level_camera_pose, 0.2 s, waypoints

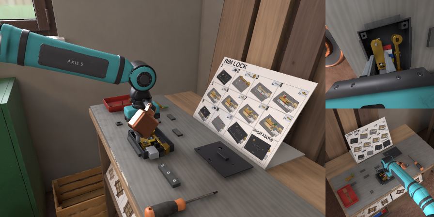R -69 429 711, 1 100 0, 90 0 43, 26. Camera 478, 0 41 91, 100 0 0
R483607428501600500590500543026

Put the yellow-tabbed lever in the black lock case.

R483607428500600500590500543033
